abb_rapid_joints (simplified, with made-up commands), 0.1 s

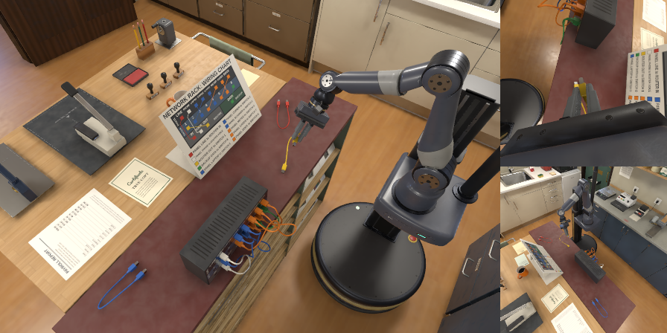R joints 89 24 91 42 60 39, 201 -445 1059, 59 -15 -80, 39 -81 44, 13. Torso joints 512. Base. Camera 950 -124 2005, -47 -33 -82, -58 81 0
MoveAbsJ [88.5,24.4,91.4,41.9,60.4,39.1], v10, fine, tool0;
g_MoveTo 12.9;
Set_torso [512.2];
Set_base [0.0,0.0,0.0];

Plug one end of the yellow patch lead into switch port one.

MoveAbsJ [87.8,19.3,95.6,45.2,52.9,39.9], v300, fine, tool0;
g_MoveTo 0.0;
Set_base [-0.1,0.0,0.0];
